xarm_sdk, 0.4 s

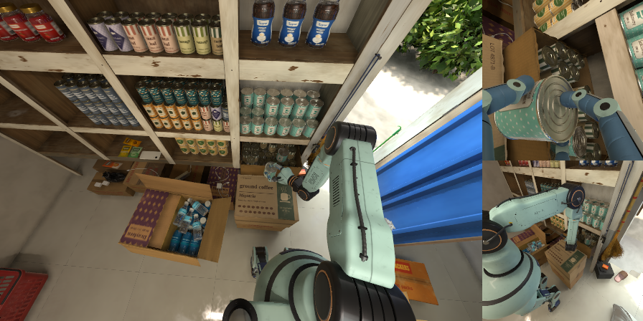R 505 60 267, 71 58 -40, 71 -54 46, 51, tips 0 -44 146, 4 3 145, -45 25 146. Base. Camera 40 213 1079, 52 2 -85, 4 -100 0
arm.set_servo_cartesian([504.9, 59.7, 266.6, 131.1, -52.5, 94.8])
arm.set_gripper_position(305)
arm.move_thumb(0.0, -44.0, 146.0)
arm.move_index(4.0, 2.9, 144.8)
arm.move_middle(-45.0, 25.4, 146.5)
base.move(0.0, 0.0, 0.0)

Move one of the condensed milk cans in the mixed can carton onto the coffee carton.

arm.set_servo_cartesian([470.1, 56.2, 218.2, 128.6, -53.5, 100.8])
arm.set_gripper_position(219)
arm.move_thumb(0.0, -17.1, 138.0)
arm.move_index(-10.0, -5.1, 135.8)
arm.move_middle(-11.9, 0.5, 134.5)
base.move(0.2, -0.1, 0.0)
